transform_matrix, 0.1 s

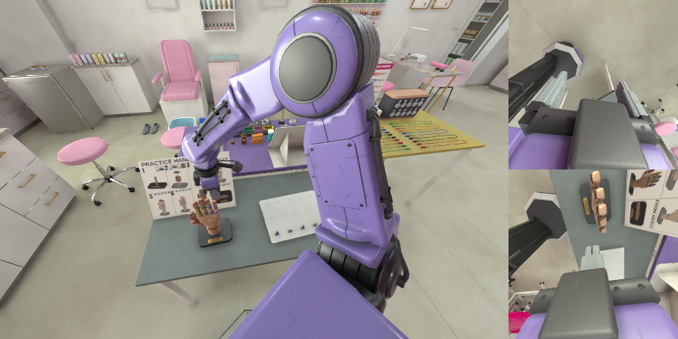R 463 -192 321, -1 -1 -100, 87 -49 0, 1. L 298 439 370, 0 0 -100, 99 12 0, 94. Head -42 45. Camera 110 -54 801, 53 -47 -71, -67 -74 0
right matrix: 0.490 0.872 -0.006 0.463 0.872 -0.490 -0.008 -0.192 -0.010 -0.001 -1.000 0.321; gripper: 0.001
left matrix: -0.119 0.993 -0.003 0.298 0.993 0.119 -0.001 0.439 -0.001 -0.003 -1.000 0.370; gripper: 0.094
head: -0.733 0.785

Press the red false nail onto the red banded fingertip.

right matrix: 0.489 0.872 -0.005 0.500 0.872 -0.489 -0.003 -0.147 -0.005 -0.003 -1.000 0.336; gripper: 0.000
left matrix: -0.118 0.993 -0.003 0.299 0.993 0.118 -0.002 0.439 -0.002 -0.003 -1.000 0.369
